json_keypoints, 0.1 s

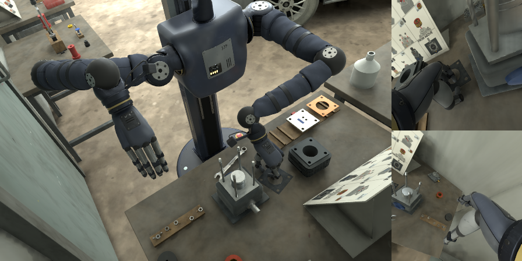R 411 -396 334, 0 0 -100, 100 0 0, 96, tips 15 -12 123, 21 106 124, 4 106 125, -13 107 122, -28 104 102. L 465 -70 -3, 2 -10 -99, -98 -19 0, 6, tips 18 -32 106, 18 -61 108, 6 -44 63, -10 -42 56, -22 -42 51. Base. Camera 894 -457 894, -63 25 -74, 52 84 -16
{"right": {"points": [411.4, -396.0, 454.5, 353.3, -395.7, 334.5, 469.3, -395.8, 334.4], "thumb": [15.0, -11.9, 123.1], "index": [21.1, 105.6, 124.2], "middle": [3.9, 106.2, 125.3], "ring": [-12.5, 106.7, 121.6], "little": [-28.2, 104.3, 102.2]}, "left": {"points": [462.3, -58.0, 116.2, 452.1, -72.5, -3.2, 478.0, -67.4, -3.1], "thumb": [18.3, -31.5, 106.3], "index": [18.1, -61.2, 107.9], "middle": [6.4, -44.5, 62.9], "ring": [-9.7, -42.1, 56.4], "little": [-21.7, -41.8, 51.2]}, "base": [0.0, 0.0, 0.000]}

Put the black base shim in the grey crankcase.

{"right": {"points": [411.0, -395.9, 454.7, 353.0, -395.7, 334.7, 469.0, -395.8, 334.6]}, "left": {"points": [451.0, -55.0, 117.4, 444.2, -69.3, -1.9, 463.8, -65.5, -1.8], "thumb": [18.1, -34.1, 104.6], "index": [19.0, -56.0, 105.3], "middle": [6.4, -44.5, 62.8], "ring": [-9.8, -42.3, 56.2], "little": [-21.4, -41.8, 51.1]}}
